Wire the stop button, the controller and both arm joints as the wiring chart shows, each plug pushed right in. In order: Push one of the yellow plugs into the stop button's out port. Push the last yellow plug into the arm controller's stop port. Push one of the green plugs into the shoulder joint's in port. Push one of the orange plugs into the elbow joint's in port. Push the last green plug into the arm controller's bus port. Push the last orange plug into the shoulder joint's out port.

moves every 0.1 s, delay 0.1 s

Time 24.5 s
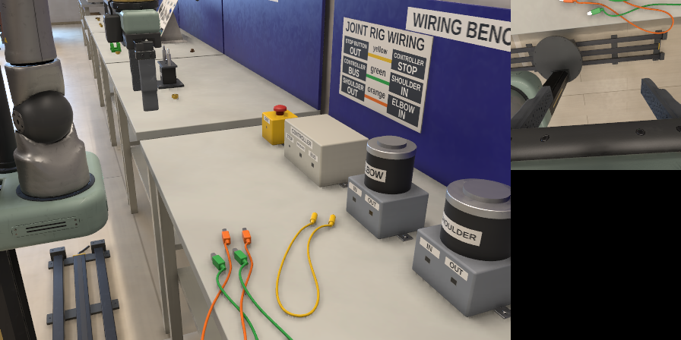C524 R455554436500600500533500405110e390485499

hold
R504503506
R510509515500499499500
R516514526503494496500
R521518535507487492500
R525522540509481489500
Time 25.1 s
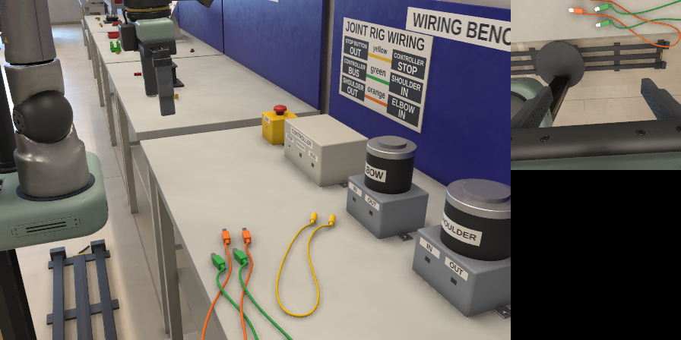C524 R460558445504600503539501408110e390485500

R527523542510478487500
R527523544511477486500
R526524544512477486500
R526523544511478487500
R525521542509480488500
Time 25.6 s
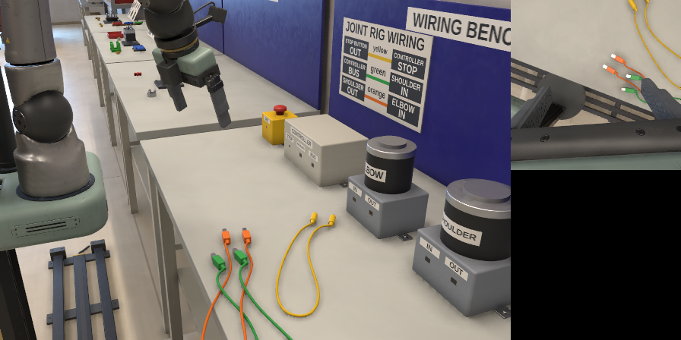C524 R475571468521593529574504433110e391485500

R520518536507486491500
R514514527504493495500
R508508516
R503503506
hold
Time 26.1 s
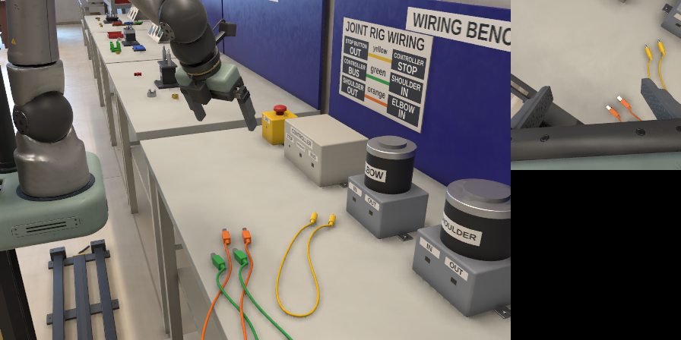C524 R483579483525588540585500447110e397486497

hold
R501501500500500500460
R509507498500499500460
R518515496500498500460
R528524494501496500460
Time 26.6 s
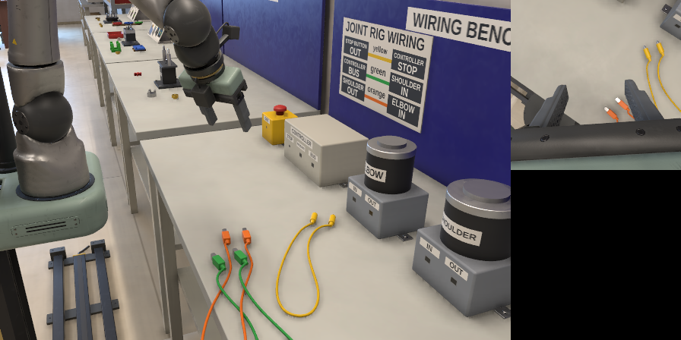C524 R486581483525588540585500448056e399486496

R535530493501493500472
R540534492501491500500
R541536492500490499500
R542536492500490499500
R542535493501491499500
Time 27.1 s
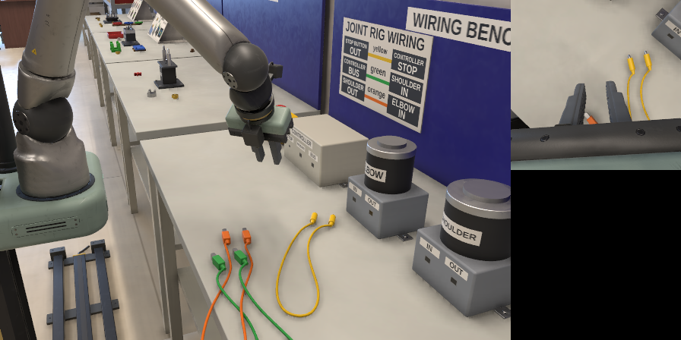C524 R506599479518587545592501462024e424495483

R539534493501492499500
R533530492500493499500
R525523493500496499500
R518516495
R509507498
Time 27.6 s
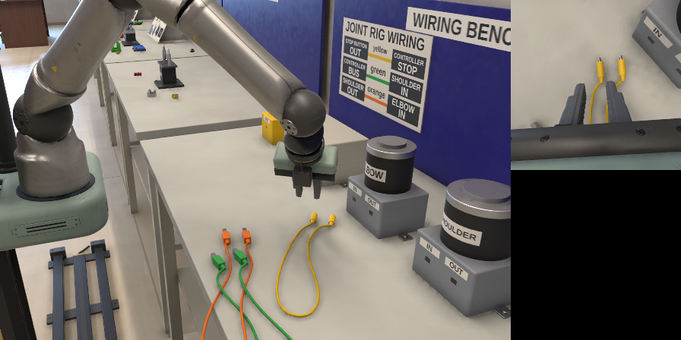C524 R524615475513587548596501473024e445512473

hold
R500500500
hold
R500502501
R501510508
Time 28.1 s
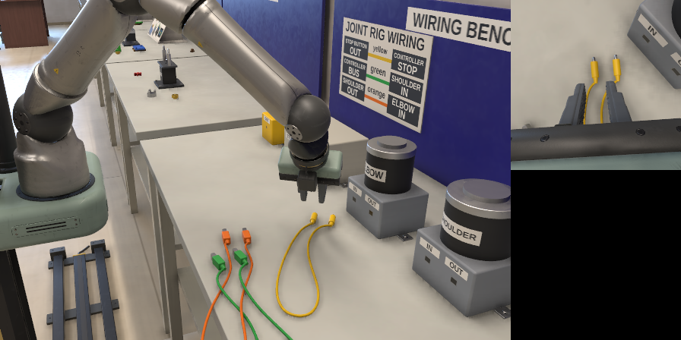C524 R526616475513587548596500473024e447514472

R503520515500499500500
R504527518
R504529516
R502525510
R501518504
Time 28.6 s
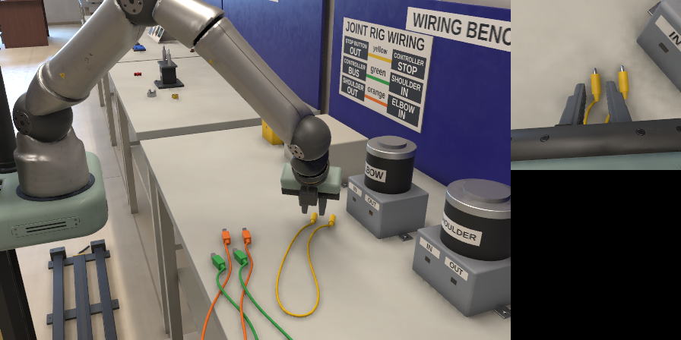C524 R527629482513587548597500474024e452519473

R500508500
R500502500
hold
R500500500
R500500500500500500475
hold
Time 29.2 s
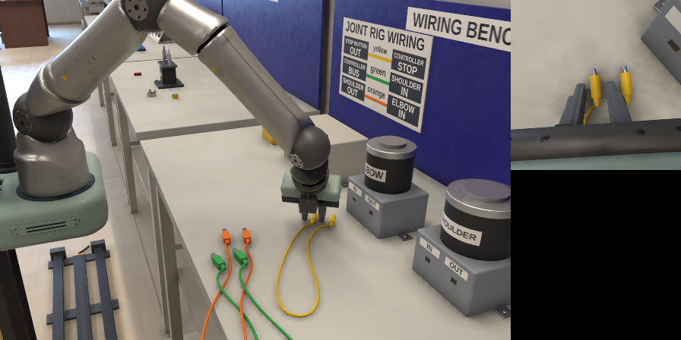C524 R527632483513587548597500474024e454521472

hold
hold
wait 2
R499489500
R497477503
R491471516499501502500
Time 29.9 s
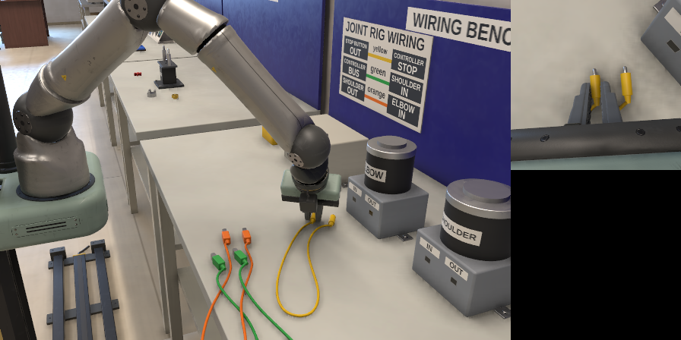C524 R527630483513587548597500474011e453520472

R485472531498503504500
R484480544496506507500
R486490552494509509500
R488497556493511509500
R488499556492512508500
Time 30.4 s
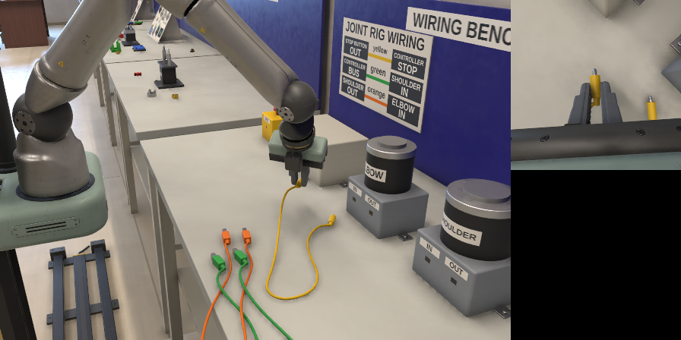C524 R520618501509590542593507465011e446508487

R488500556492513506500
R487500556491513504500
R485499554492513502500
R485500553493514500500
R484501551494514498500
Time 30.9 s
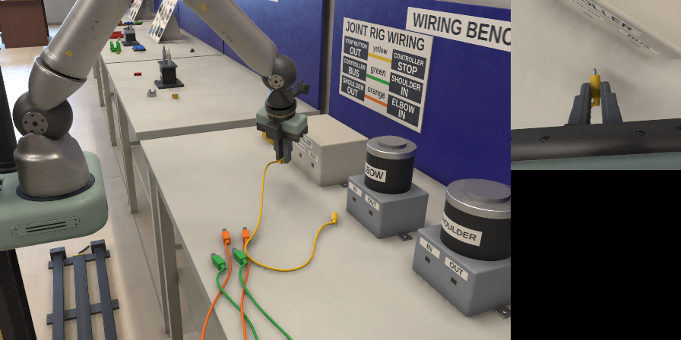C524 R513618532508596526581509442011e440502510

R483500550495514497500
R482499548496514495500
R482499547498514494500
R483498546500513493500
R483499546501513492500
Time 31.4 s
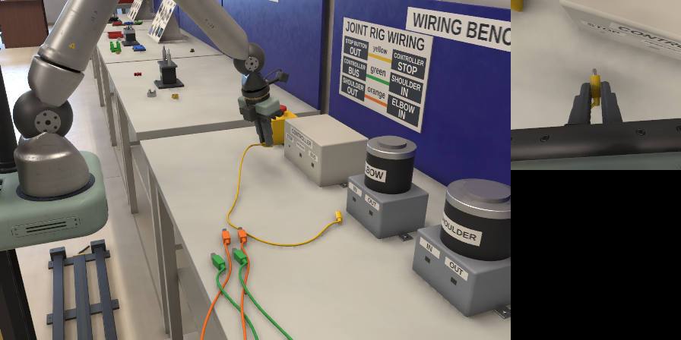C524 R503618559520597514563498422011e429499529

R480498547503514491500
R477497549506514490500
R475497550507512491500
R477500550508510492500
R489506545506507494500
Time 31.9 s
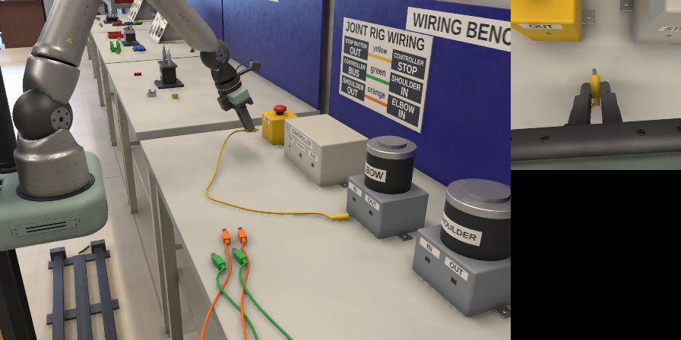C524 R492617586539591513541496409011e412500547

R503512535504504497500
R512513522
R514510510
R509505503
R503502501
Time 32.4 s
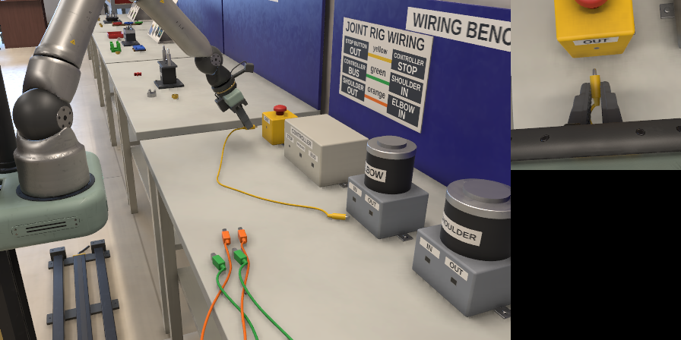C524 R493621602545588516534500406011e410507560

hold
hold
hold
R502500499
R505500499
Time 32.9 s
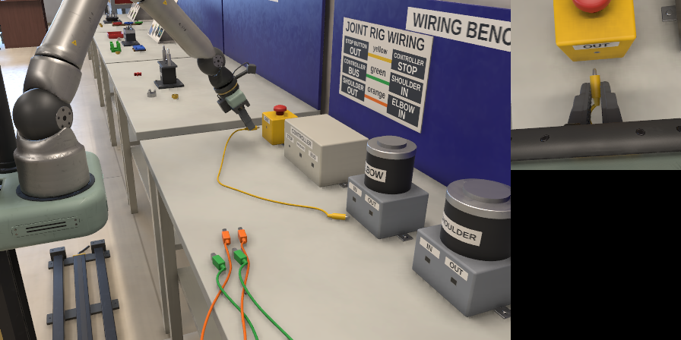C524 R494622602545588517534500406011e411508560

R506500500500499500500
R505500501
R505500501
R506500501
R506500501
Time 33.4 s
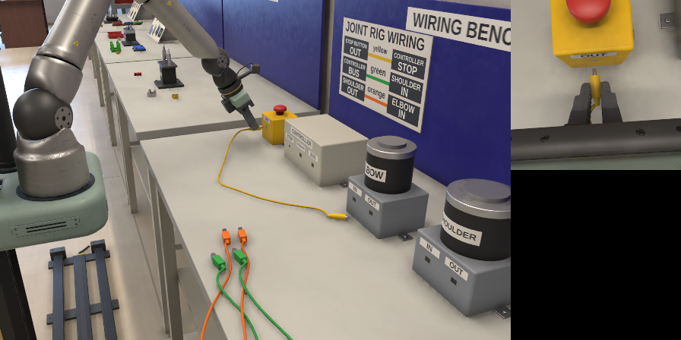C524 R497622602545588517535500406011e413508560

R505501502
R505500502
R505500502
R505500502
R505500502
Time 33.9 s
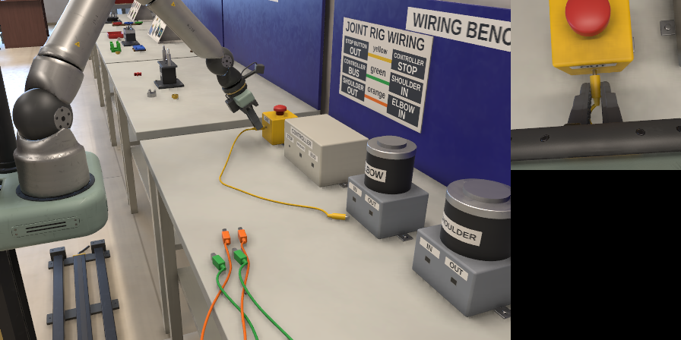C524 R500622603545588517535500406011e415509560

R505500503
R506500503
R508500504
R509500504
R509500504
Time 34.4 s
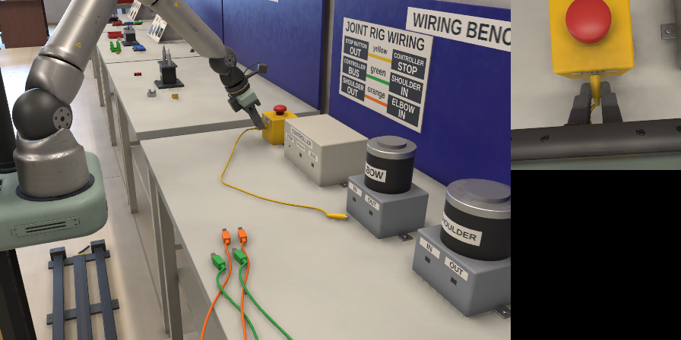C524 R501622604544588516534500406011e416510561

hold
hold
R505500502
R503500501
R502500501
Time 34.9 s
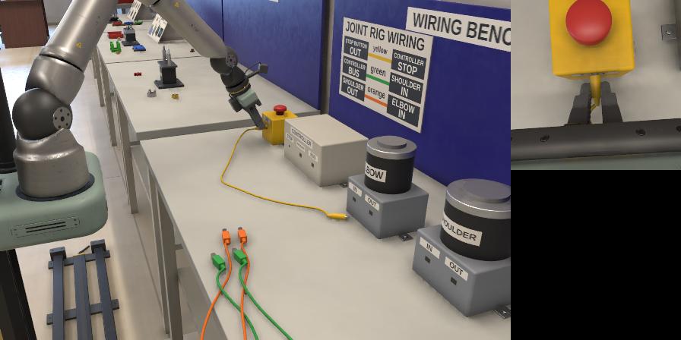C524 R501622604544588516535500406011e417510561

R500500500
hold
hold
R500500500500500500514
hold
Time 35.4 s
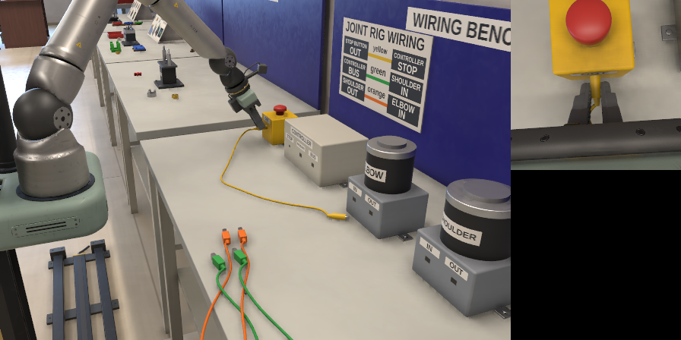C524 R501622604545588517535500406014e416510561

hold
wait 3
R494489499500500500504
R489477497e480487494
R484465493500501500500e473481488
R484461487
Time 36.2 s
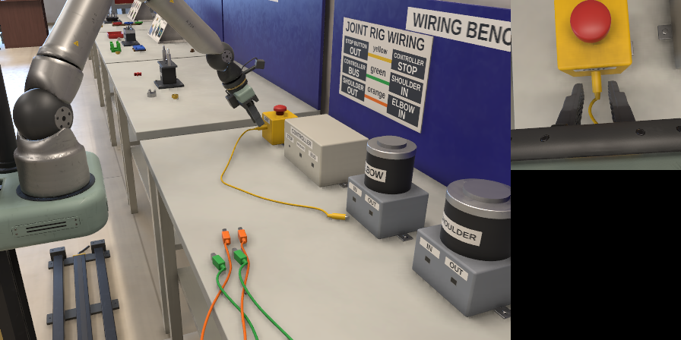C524 R499617603545588517535500406029e412507559

R495467470500503500500
R507481453500505500500
R515494445499507500500
R518502444499507500500
R519507445500507499500
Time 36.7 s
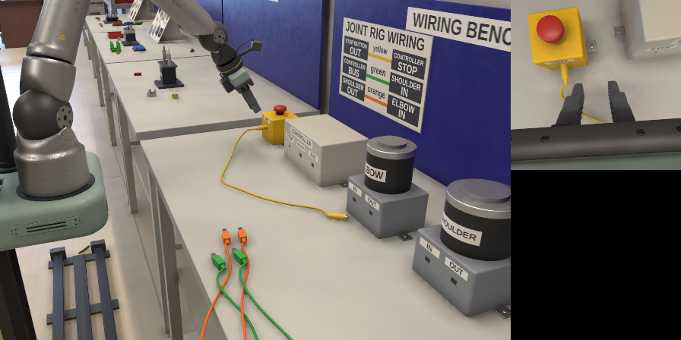C524 R498604584546588513528500404029e406497546

R519509444500507500500
R518509444500507500500
R518509443500507499500
R518508444500507500500
R518507444500507500500
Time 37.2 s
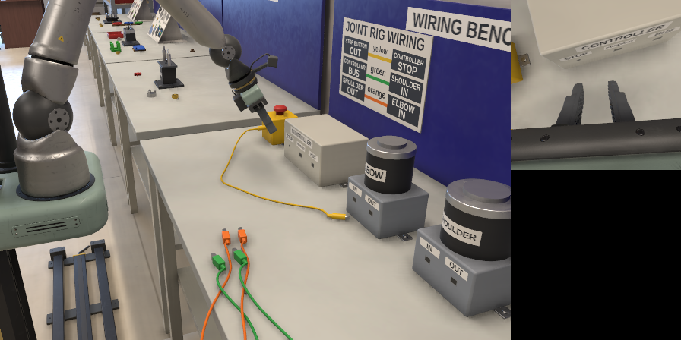C524 R509608553549587507515500401029e416495534

R518507444500508500500
R517506444500508500500
R518507444500507499500
R518508443500507499500
R518509442500507500500
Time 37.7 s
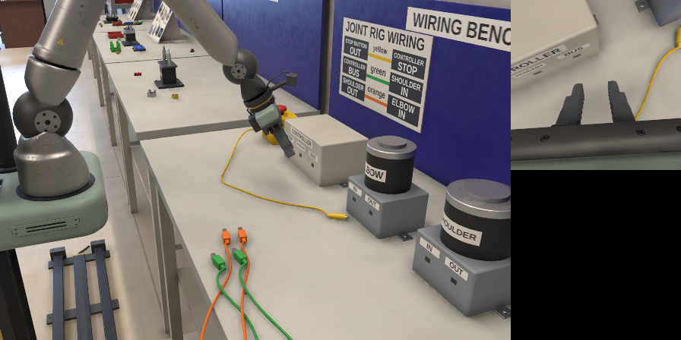C524 R519612522549587501501500400029e427496521

R518508442500506500500
R518506446500504500500
R516505453500503500500
R512504464
R509503475
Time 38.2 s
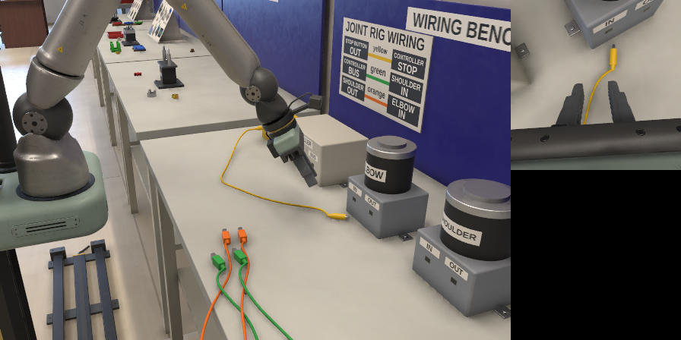C524 R528616492549587496491500400029e437500504

R505501487
hold
hold
hold
hold
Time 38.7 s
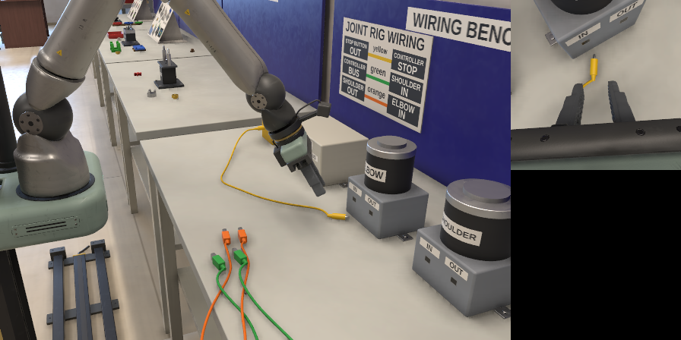C524 R531617485549587496490500400029e439501499

R509509500500504500500
R518520500500507500500
R521528501499507500500
R518529500499507499500
R511525500500505499500
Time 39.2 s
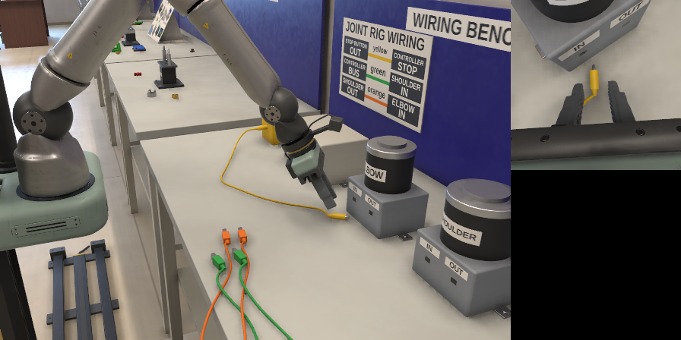C524 R538626485549587491481500402029e447507503

R504518500
R500508500500500500500
hold
R500500500
hold
R500500500500500500470
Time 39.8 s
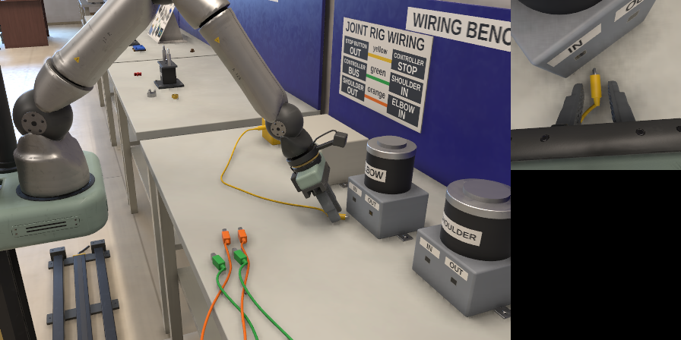C524 R540632485549587489478500402029e453513504

hold
hold
hold
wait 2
R495488498
R490476499
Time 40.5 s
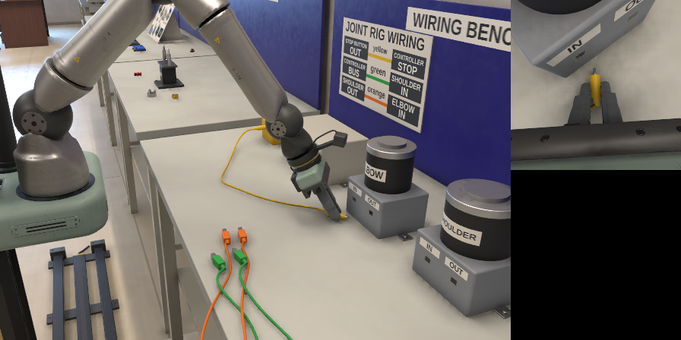C524 R540632485549587489478500402011e453513504

R482470511500497500500
R476471525500494501500
R471479538500491501500
R471489549500489501500
R473496555500487501500
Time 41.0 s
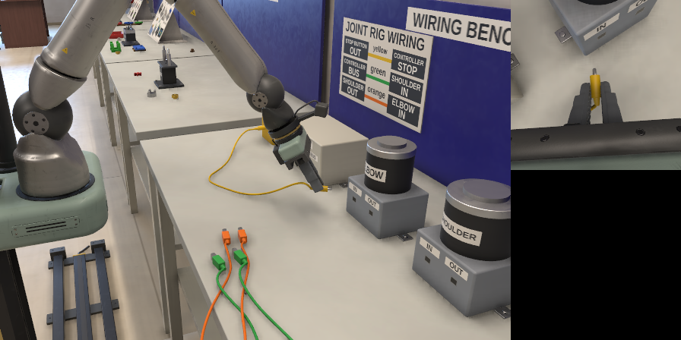C524 R529618495549587493487500401011e439501508

R475498557500487501500
R475498556500488501500
R473498557500487500500
R473499556500487500500
R474500556501487501500
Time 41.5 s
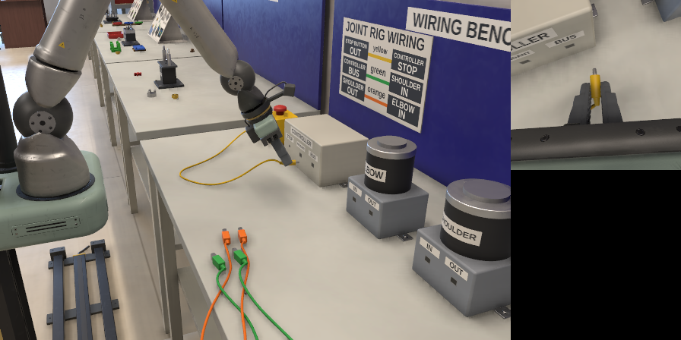C524 R514617526549587505511499401011e428496517

R476501557501488501500
R479502555500489501500
R492507547500491501500
R506512536500495500500
R514513522500498500500
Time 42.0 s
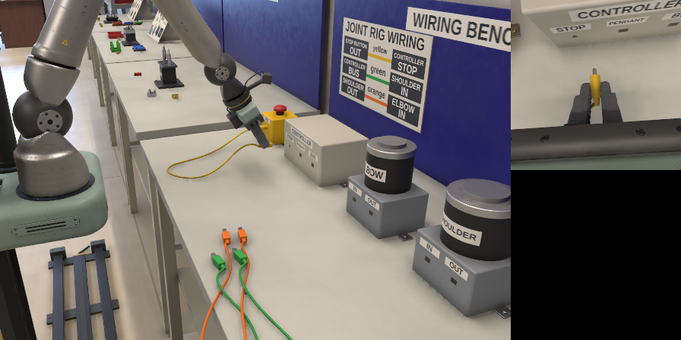C524 R503618555545588515532500405011e423496528

R514511511
R509506503
hold
hold
hold
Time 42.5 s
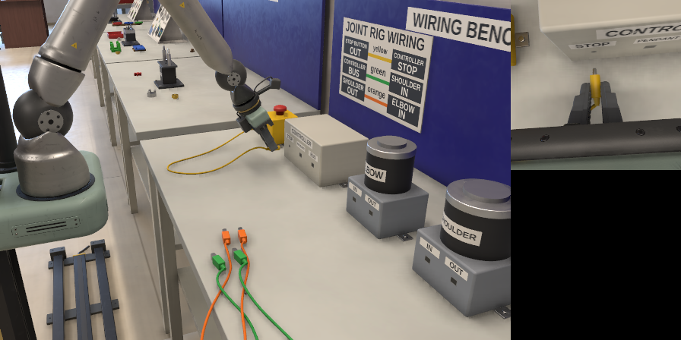C524 R508623562545588516534500406011e429500533

hold
R502500500
R504500501501499500500
R505500501
R505500501
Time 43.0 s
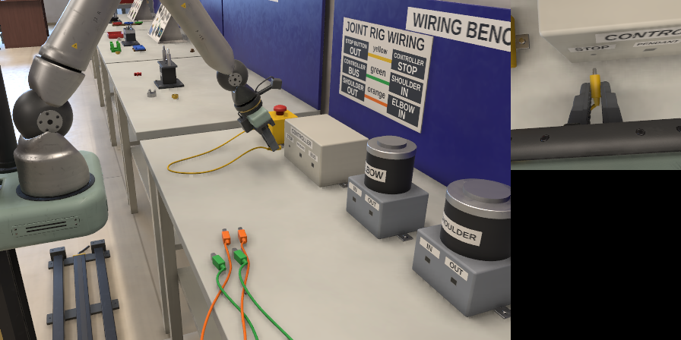C524 R510623562545588517534500406011e430500532

R505500502
R505500502
R505500502
R505500502
R505500502
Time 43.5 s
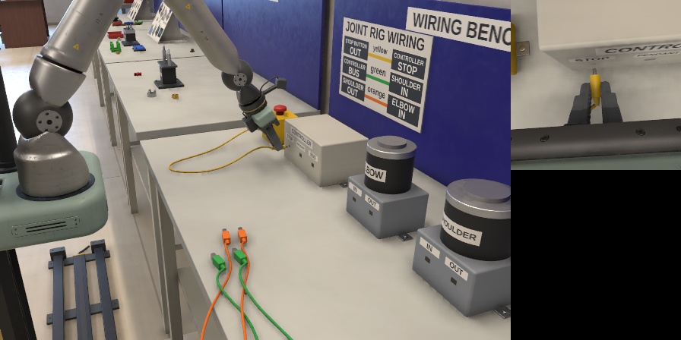C524 R513623563545588517535501406011e432501532

R505500502
R505500502
R505500502
R506500502
R507500503
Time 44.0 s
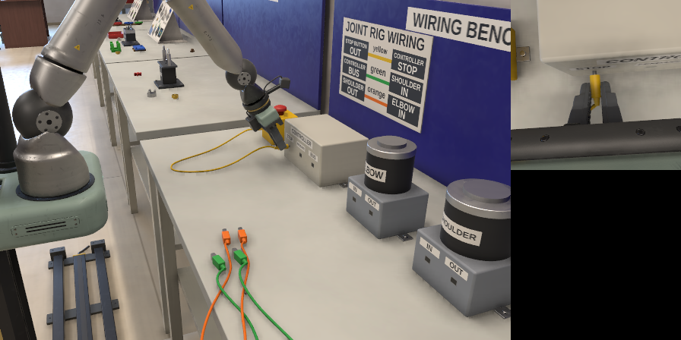C524 R515623563544588517535501406011e433502533

R508500503
R509500504
R508500504
R507500503
hold
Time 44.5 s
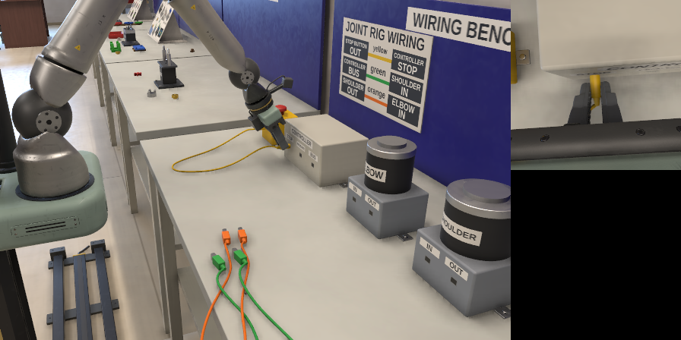C524 R516623564543589516534500406011e434503534

R504499502
R502499501
R501499500
R500499500
R499499500
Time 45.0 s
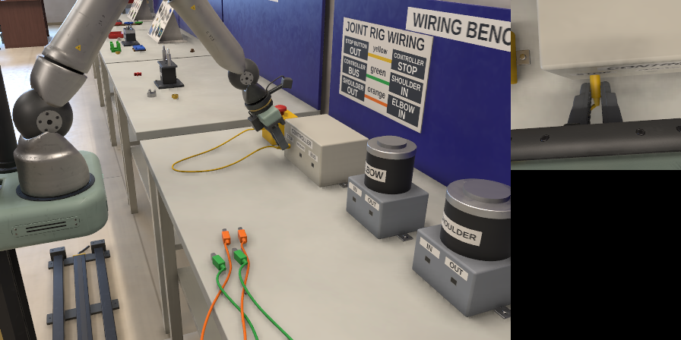C524 R516623564544588517535501406011e433503533

R499499500500500499500
hold
hold
R499499500500500500515
R499499500500500500513
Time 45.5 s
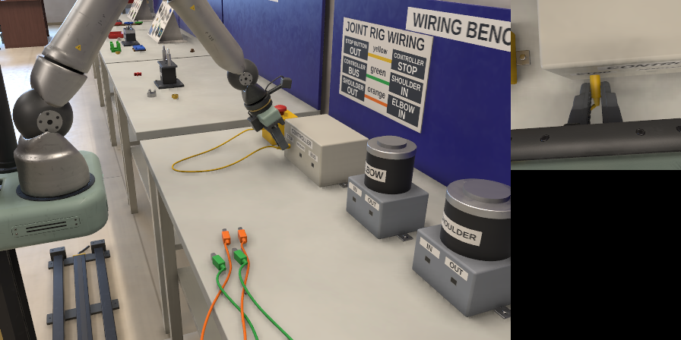C524 R516623564545588517534500406011e433503534

hold
hold
hold
hold
R495489497
R490475494
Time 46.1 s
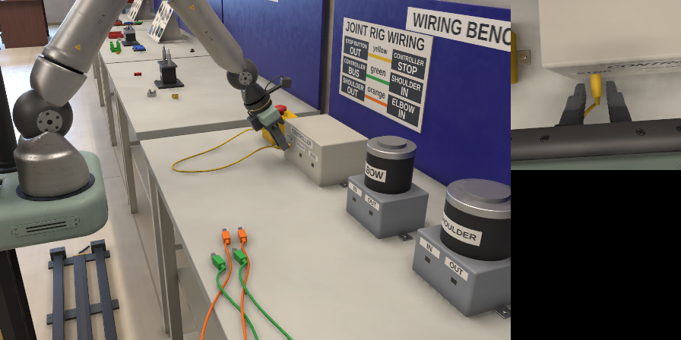C524 R515622564545588517534500406024e433503534

R485461490498498501500e467480492
R486456484495494503500e465480487
R493469469491487505500e483487478
R503487452488481508500e503495476
R508500448488479510500
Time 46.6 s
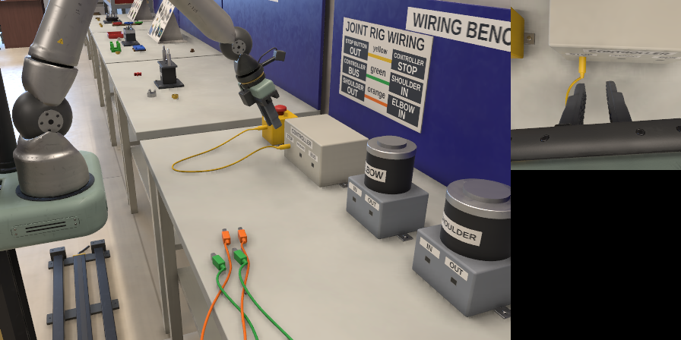C524 R510604552538591514548493412024e419494526

R507505450490478510500
R507508450493478510500
R505508450495478510500
R503507449496477509500
R501507450498476509500
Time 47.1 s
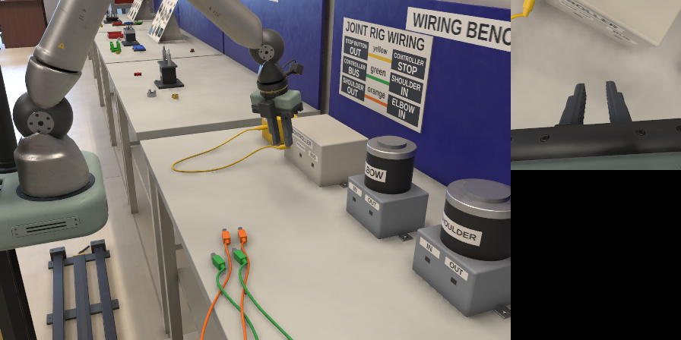C524 R513607524515598511581494441024e430496514

R499507449501476509500
R496506449503477508500
R494506447505477507500
R492507446507476506500
R489507445509476505500
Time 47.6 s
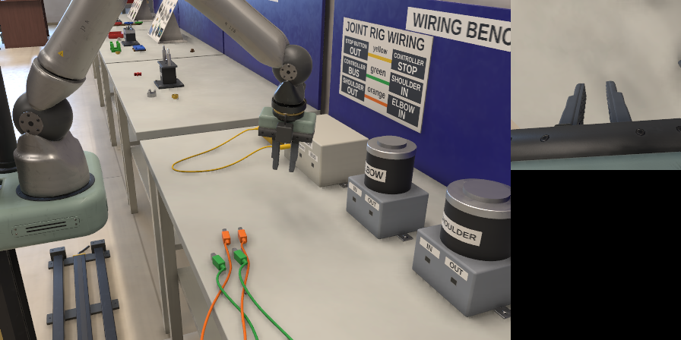C524 R512611495494598518598509483024e440502499

R485505445510477504500
R482504446512477502500
R481504446514478500500
R480504445515479498500
R480505444515480497500
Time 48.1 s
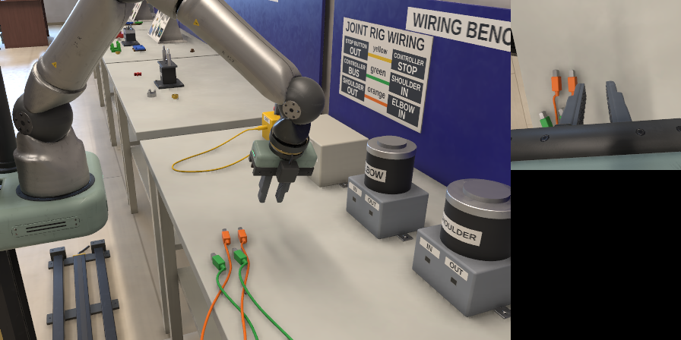C524 R503613465479592533595511529024e444509477

R482506445513484497500e502522463
R486507450510489498500
R491506461505495498500
R495504472
R498501486500499500500
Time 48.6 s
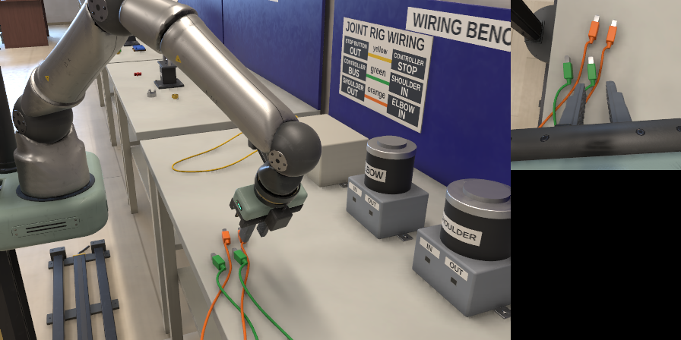C524 R495616439475586545587500550024e445520458

hold
hold
hold
R497509507
R493519514
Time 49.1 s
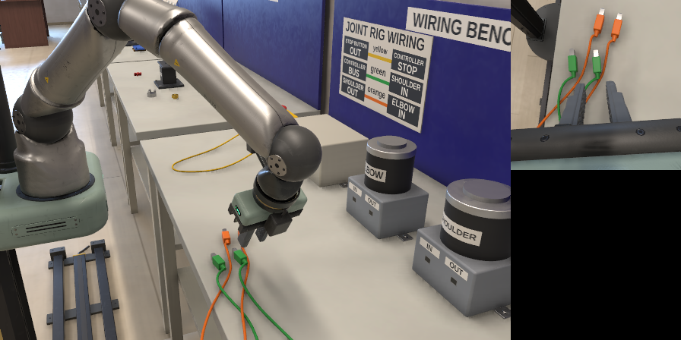C524 R495617437474586544586500550024e445522456

R491525517
R491527515
R494523510
R499516504
R500508501
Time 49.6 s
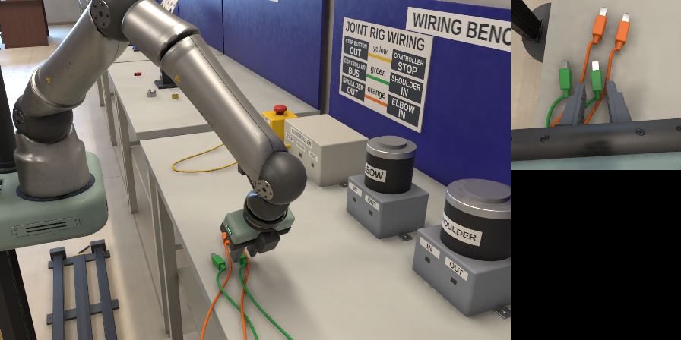C524 R491630444474586545586500550024e446523457

R500503500
hold
hold
R500500500500500500475
hold
hold
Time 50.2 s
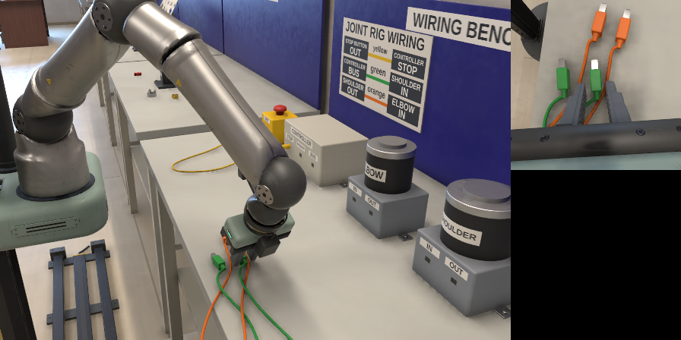C524 R491631444474586544586500550013e447524456

hold
hold
hold
R502488500499500500500
R505477500498501499500
R517474497493506494500
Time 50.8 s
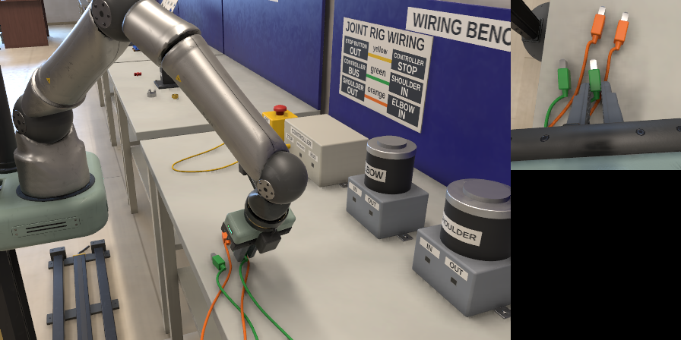C524 R491628444474586544586500550013e446523457

R530478492488511490500
R538486489485514487500
R540494487483516485500
R540498486483517484500
R540499486485517483500
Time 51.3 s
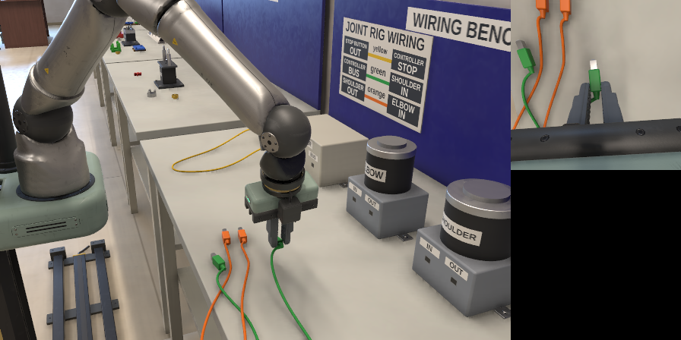C524 R509619439503597523595490529013e442514465

R539500485486517482500
R537500484486518481500
R535500485487518481500
R533499484488517480500
R531499485489516479500
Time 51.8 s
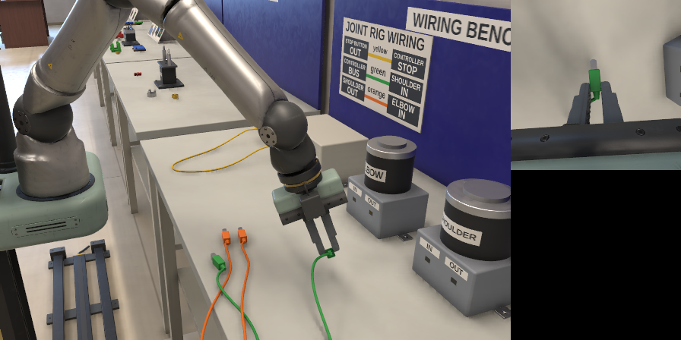C524 R530619431538592492592462503013e444511472

R527499485489516479500
R524499486490515479500
R521498488491514478500
R517498490492513478500e506510489
R514499492492512479500e506513486
